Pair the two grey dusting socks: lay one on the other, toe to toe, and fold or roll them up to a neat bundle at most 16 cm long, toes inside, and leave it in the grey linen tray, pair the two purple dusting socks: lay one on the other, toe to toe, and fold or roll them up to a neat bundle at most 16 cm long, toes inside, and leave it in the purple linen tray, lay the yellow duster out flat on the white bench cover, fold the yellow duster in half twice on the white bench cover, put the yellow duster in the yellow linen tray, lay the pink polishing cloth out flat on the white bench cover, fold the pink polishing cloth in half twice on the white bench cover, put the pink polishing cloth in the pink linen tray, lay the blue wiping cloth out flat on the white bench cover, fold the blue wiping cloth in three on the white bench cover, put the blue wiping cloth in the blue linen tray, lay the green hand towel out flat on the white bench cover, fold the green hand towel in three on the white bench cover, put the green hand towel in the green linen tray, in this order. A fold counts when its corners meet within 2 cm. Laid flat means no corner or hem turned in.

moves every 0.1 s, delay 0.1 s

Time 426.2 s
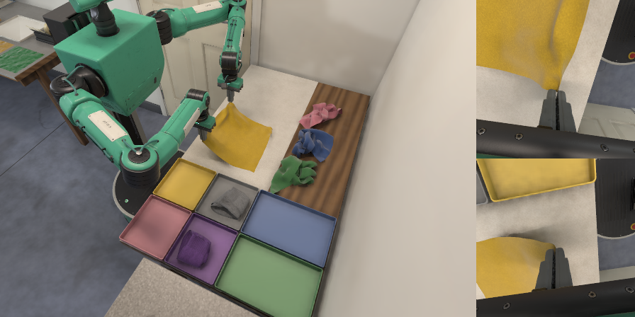C551 R465729460500600501410500543002e433661373 L493728522500600500410500543002e499659613

R480500505 L480500505
R483500504 L483499504
R487501503 L487499503
R493500501 L492499501
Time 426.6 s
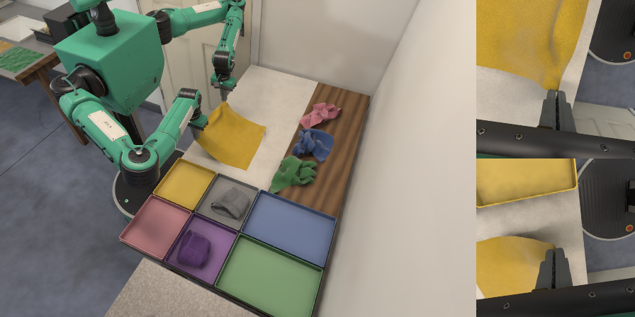C551 R457729462500600501409500543002e433661373 L486729524500600500410500543002e498660615

hold
hold
L499499500
hold
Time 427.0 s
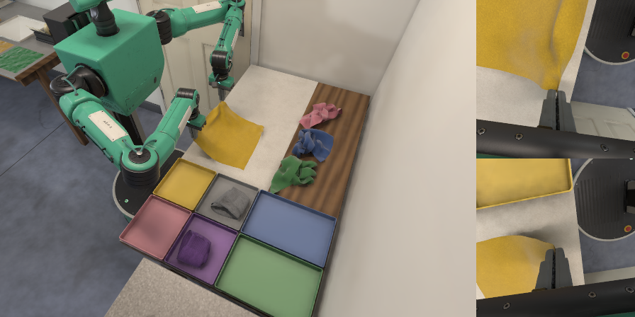C551 R456729463500600501410500543002e433661373 L484729525500600500410500543002e498660615

R501498499 L501498499
R505497498 L505497497500500501500
R509496495500500501500 L510496495e503495495
R512495493501500502500 L514495494501500501500
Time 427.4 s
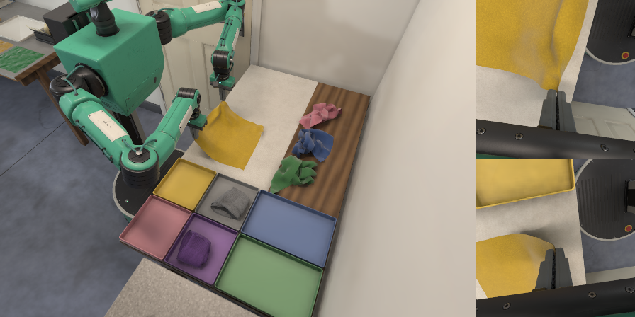C551 R457728462500600501409500542002e433661373 L486728524499600500410499543002e498660615

R516495492 L517494493501500501500
R518495491501500502500 L519495491501500502500
R521494490501500502500 L521495490501500502500
R523495488501500502500 L523496489501500502500
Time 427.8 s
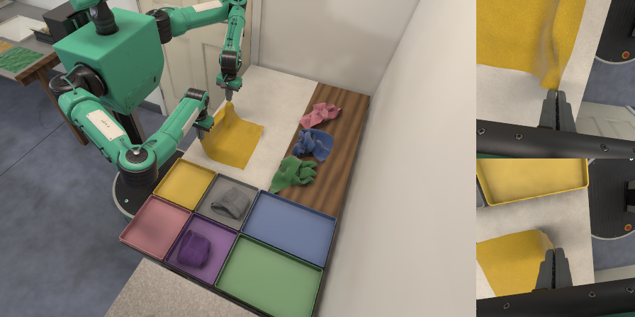C551 R465726459497600502410496542002e432660373 L494726521496600502410496543002e500658612

R524498488501500502500 L524498490501500502500
R524502488501500502500 L524501490501500502500
R523506489501500502500 L523505491501500502500
R521508489501500502500 L522508491501500502500e509501484
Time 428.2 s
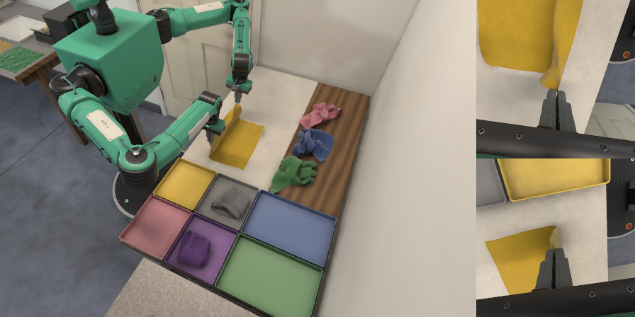C551 R475727454493600503410493542002e432660373 L504726517493600503410492543002e503658607

R520509490501500502500e503507503 L521509491502500502500
R519510491502500502500e504505504 L519509491501500502500
R517508492501500502500 L516509492501500502500
R514510492501500502500 L513511493
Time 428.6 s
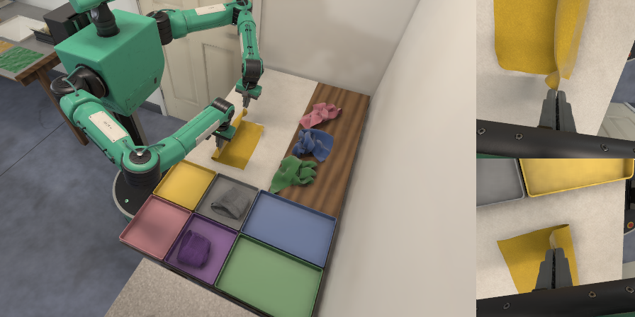C551 R485732450489599506410488542002e434663374 L514731513488599505410487543002e507659600

R512507494 L512507493501500501500
R508506495 L509506494
R504504497500500500500 L505504496
hold
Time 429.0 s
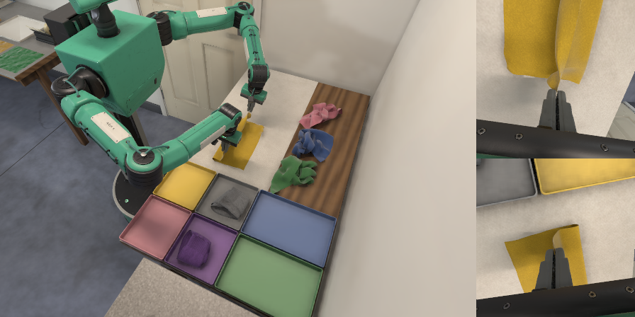C551 R489734448488599506410487542002e435665375 L518734510487599506411486542002e508661597

hold
hold
hold
hold
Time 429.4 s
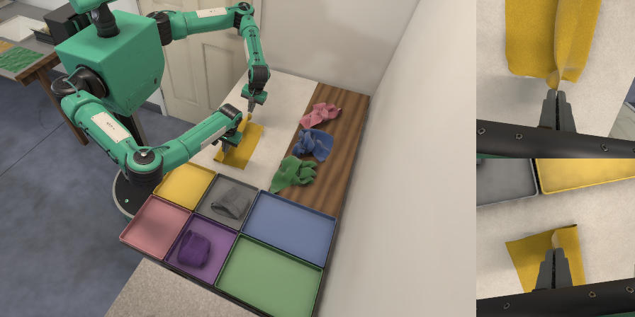C551 R489734448488599506410487542002e435665375 L518735510487599506411486542002e508661597

hold
hold
hold
hold
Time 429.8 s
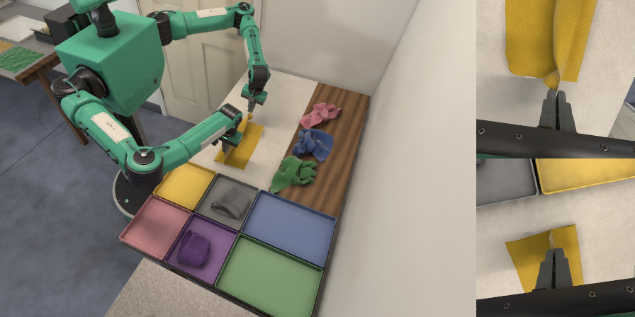C551 R489734448488599506410487542002e435665375 L518735510487599506411486542002e508661597

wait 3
R501502499501500502500 L502501499501500502500
R504505498502500504500 L504505498501500503500
R507509497502500505500 L506509497502500505500
R508512497503500506500 L507511496503500506500
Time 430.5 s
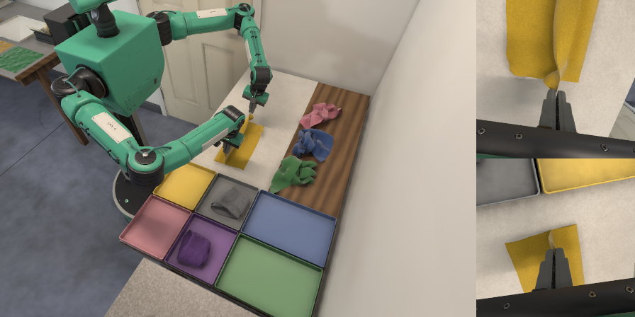C551 R491736447484598508411483542002e435666376 L520736510484599507411483542002e509661595

R508514496503500507500 L508513495504500507500
R509515495504500507500 L509514494504500507500
R510515495504500507500 L509515495504500508500
R510515495504500508500 L509514495504500508500
